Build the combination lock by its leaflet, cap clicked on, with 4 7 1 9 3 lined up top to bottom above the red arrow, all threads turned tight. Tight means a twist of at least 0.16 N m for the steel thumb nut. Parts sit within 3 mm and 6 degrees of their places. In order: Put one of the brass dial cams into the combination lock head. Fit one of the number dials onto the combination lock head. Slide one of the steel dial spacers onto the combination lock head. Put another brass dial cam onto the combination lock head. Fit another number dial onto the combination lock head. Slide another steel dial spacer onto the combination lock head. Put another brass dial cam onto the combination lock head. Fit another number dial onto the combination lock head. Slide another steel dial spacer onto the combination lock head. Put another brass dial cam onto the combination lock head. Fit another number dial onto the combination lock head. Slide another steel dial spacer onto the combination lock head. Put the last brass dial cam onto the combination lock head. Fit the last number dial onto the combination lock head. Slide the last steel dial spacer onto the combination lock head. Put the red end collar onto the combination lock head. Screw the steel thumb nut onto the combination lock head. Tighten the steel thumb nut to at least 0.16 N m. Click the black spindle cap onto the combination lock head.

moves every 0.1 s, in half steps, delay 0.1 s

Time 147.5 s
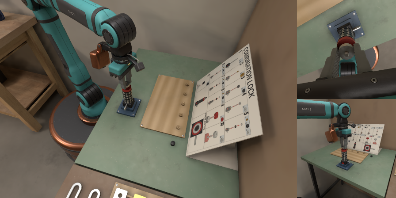C551 R477628372500600500450500413028

hold
hold
R497498501500486500500
R498498499500462500500
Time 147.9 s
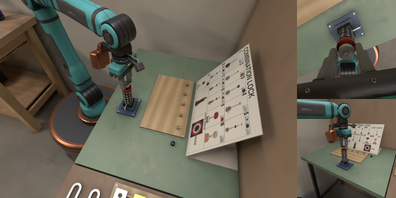C551 R477628372500600500450500413035

R498498499500428500500
R499498502500396500500
R499498502500372500500
R499498502500358500500
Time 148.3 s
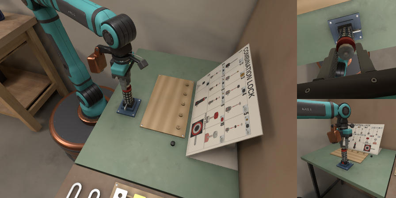C551 R477628372499600500478500402035

R497498501500354500500
R497498501500352500500
R497498501500352500500
R497498501501352498500
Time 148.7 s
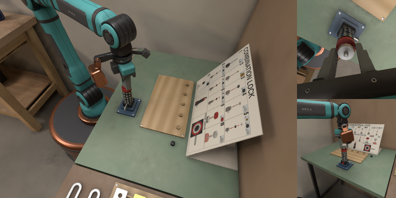C551 R477628372499600500553500415035

R497498501501352498500
R497498501501352498500
R497498501498352499500
R497498501498350499500
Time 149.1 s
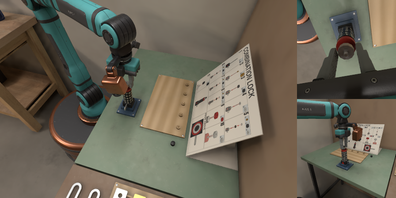C551 R477628372500600500598501479035

R497496501498350499500
R497496501500352500500
R499496502500352500500
R499498502501352498500
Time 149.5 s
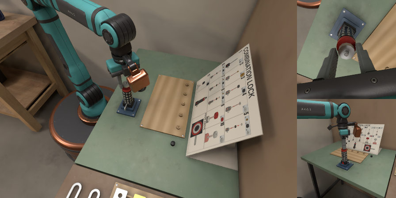C551 R477628372500600499583501556035

R497498501501352498500
R497498501501352498500
R498498499500352500500
R498498499500352500500
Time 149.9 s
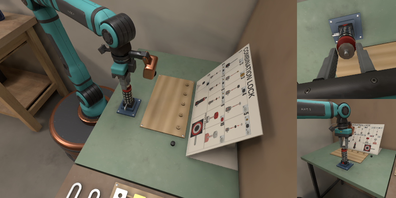C551 R477628372500600500517500599035

R498498499500352500500
R497498501500352500500
R497498501500352500500
R497498501500352500500
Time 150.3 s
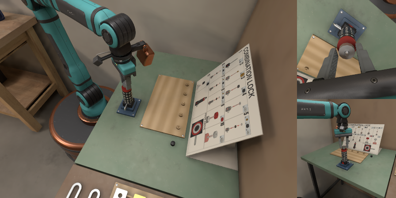C551 R477628372500600500441500581035

R499498502500364500500
R499498502500388500500
R499498502499422502500
R497498501499456502500
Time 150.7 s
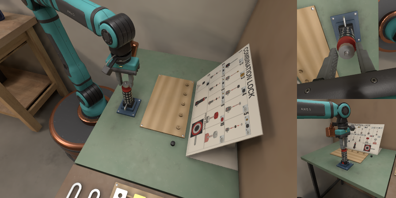C551 R477628372501600500402501519035

hold
hold
R498498499502498501485
hold
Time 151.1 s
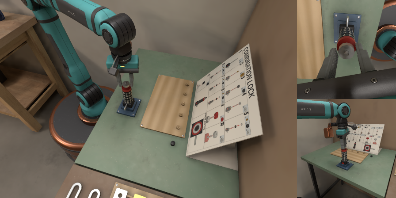C551 R477628372500600500400500499035

hold
hold
R497498501500514500500
R497498501500538500500
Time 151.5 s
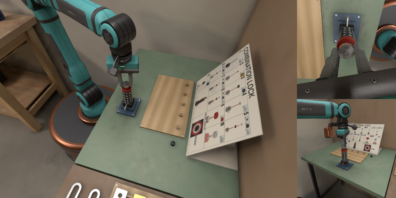C551 R477628372500600500400500499028

R497498501500572500490
R497498501500604500500
R497498501500628500500
R497498501500640500500
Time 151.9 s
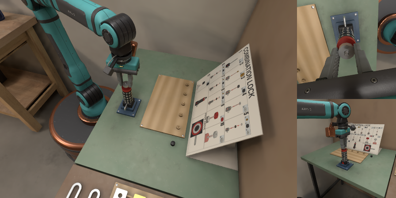C551 R477628372500600500404500529028

R497498501500646500500
R497498501500648500500
R497498501500648500500
R497498501498648499500
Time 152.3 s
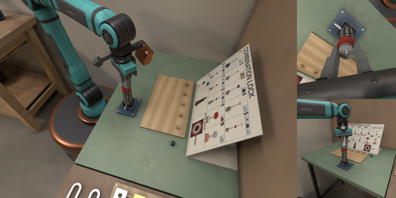C551 R477628372500600500451500587028

R499498502498648499500
R499498502498648499500
R498498499500648500500
R498498499500650500500
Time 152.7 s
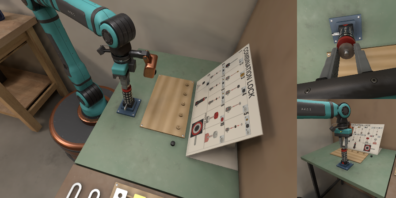C551 R477628372500600500529500596028

R498498499500650500500
R497498501500650500500
R497498501497648501500
R497498501499648502500
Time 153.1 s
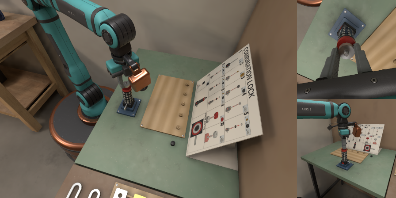C551 R477628372500600501589500545028

R497498501499648502500
R497498501500648500500
R497498501500648500500
R497498501500648500500
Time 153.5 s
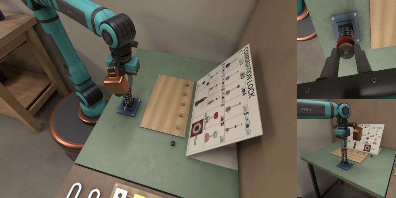C551 R477628372500600500594500467028

R498498499499648502500
R498498499499648502500
R498498499502648501500
R497498501500650500500
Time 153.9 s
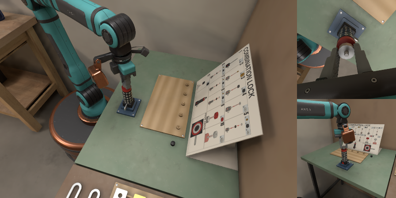C551 R477628372500600500542500409028

R497498501500636500500
R497498501500612500500
R498498499500578500500
R498498499500544500500
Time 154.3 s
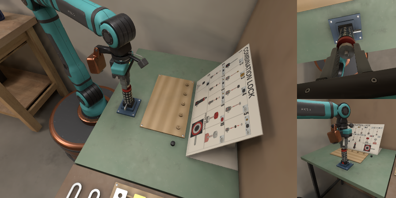C551 R477628372500600500469500405028

hold
hold
R497498501500502500500
hold
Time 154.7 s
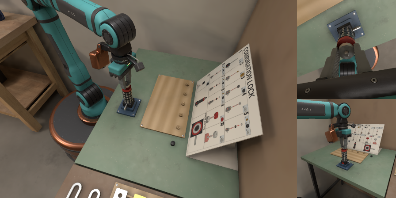C551 R477628372500600500451500413028

hold
R497498501500500500510
R497498501500500500508
hold
hold
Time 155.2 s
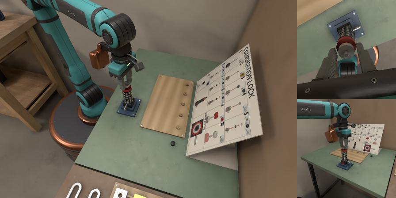C551 R477628372500600500451500413037

R500498500500486500500
R500498500500464500500
R500498500500430500500
R497498501500396500500
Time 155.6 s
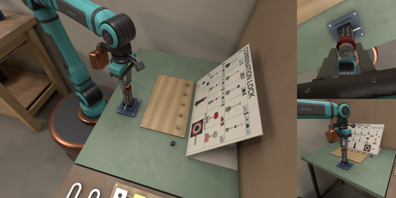C551 R477628372500600500456500410036

R497498501500372500500
R497498501500358500500
R497498501500354500500
R497498501500352500500
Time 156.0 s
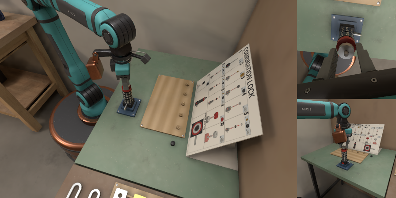C551 R477628372500600500515500401036

R497498501500352500500
R497498501498352499500
R499498502498352499500
R499498502500352500500
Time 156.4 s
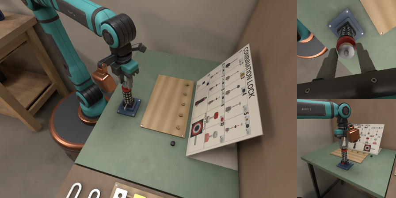C551 R477628372499600500582501442036

R499498502500352500500
R498498499500352500500
R497498501501350498500
R497498501501350498500
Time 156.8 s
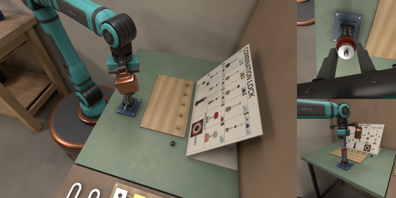C551 R477628372499600500598501519036

R497498501501352498500
R497498501500352500500
R497498501500352500500
R497498501500352500500
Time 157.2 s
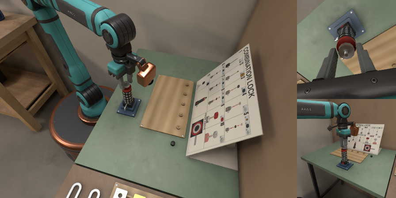C551 R477628372500600500554500584036

R498498499501352498500
R498498499501352498500
R498498499500352500500
R497498501500352500500
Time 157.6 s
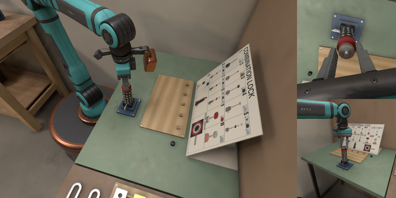C551 R477628372500600500477500597036

R499498502500352500500
R499500502502352501500
R499500502500364500500
R498498499500388500500
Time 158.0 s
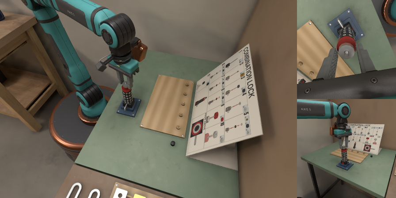C551 R477628372500600500414500551036

R497498501500422500500
R497498501500456500500
hold
hold
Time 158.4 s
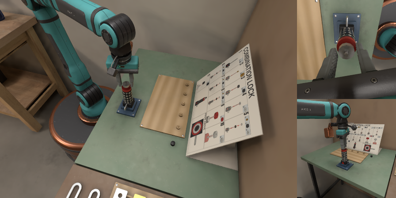C551 R477628372500600500400500502036

R498498499500498500484
hold
hold
hold
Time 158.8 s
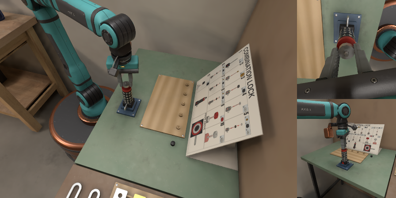C551 R477628372500600500400500499028

R497498501500514500500
R497498501500538500500
R497498501500572500500
R497498501500604500500
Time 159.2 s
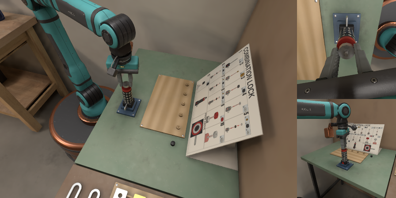C551 R477628372500600500400500509028

R497498501500628500500
R497498501500640500500
R498498499500646500500
R498498499500648500500
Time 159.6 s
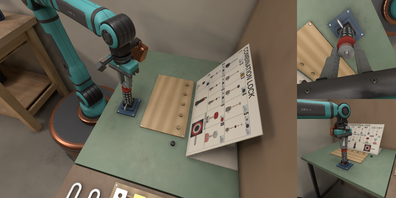C551 R477628372500600500428500569028

R497498501500648500500
R497498501500648500500
R497498501500648500500
R497498501500648500500
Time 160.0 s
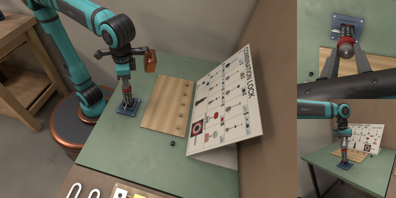C551 R477628372500600500499500600028

R497498501500650500500
R497498501500650500500
R499498502500650500500
R499498502500648500500
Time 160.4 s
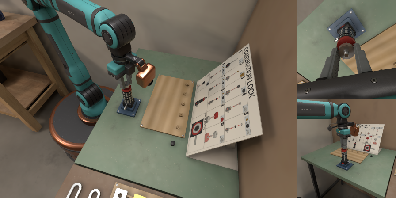C551 R477628372500600500572500569028

R499498502500648500500
R497498501500648500500
R497498501500648500500
R498498499500648500500
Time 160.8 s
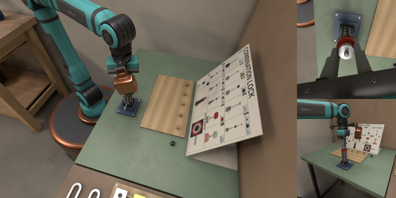C551 R477628372500600500600500496028

R498498499500648500500
R498498499500648500500
R497498501500648500500
R497498501500650500500
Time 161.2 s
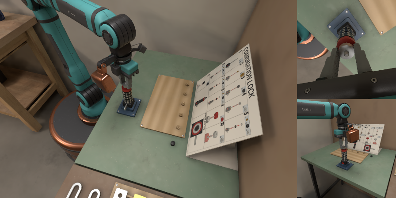C551 R477628372500600500567500426028

R497498501500650500500
R498498499500650500500
R500498500500634500500
R498498499500612500500
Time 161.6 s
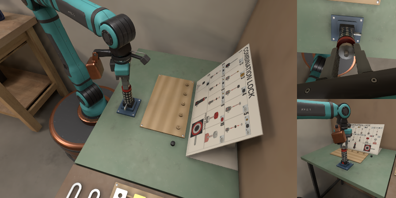C551 R477628372500600500492500400028

R498498499500578500500
R498498499500544500500
hold
hold
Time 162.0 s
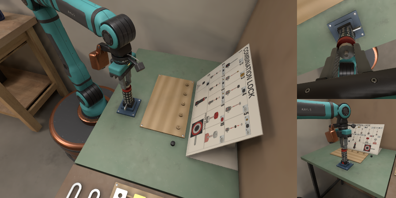C551 R477628372500600500452500412028

hold
hold
R497498501500500500510
R497498501500500500508
hold
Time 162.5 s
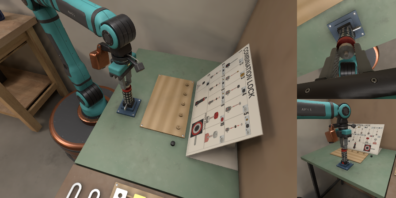C551 R477628372500600501451500413038

hold
R499498502500496500500
R499498502498476499500
R497498501498448499500
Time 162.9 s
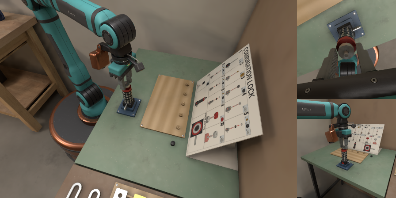C551 R477628372500600501452500412036

R497498501500412500500
R498498499500384500500
R498498499500364500500
R498498499500356500500
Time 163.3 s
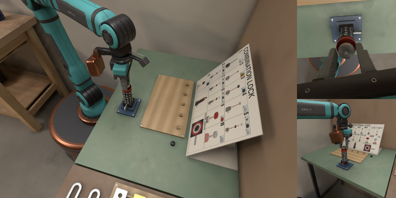C551 R477628372500600500496500400036

R497498501500352500500
R499498502498352499500
R499498502498352499500
R497498501498352499500
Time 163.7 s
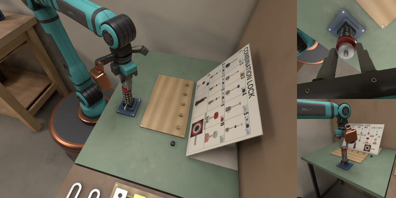C551 R477628372500600500569500427036

R497498501500352500500
R497498501500352500500
R497498501500352500500
R497498501500352500500
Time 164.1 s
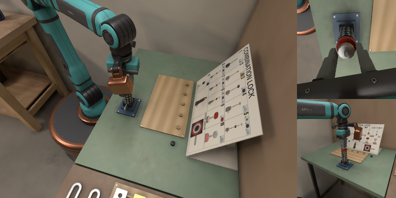C551 R477628372499600500600501499036

R497498501501350498500
R497498501501350498500
R497498501501352498500
R499498502500352500500
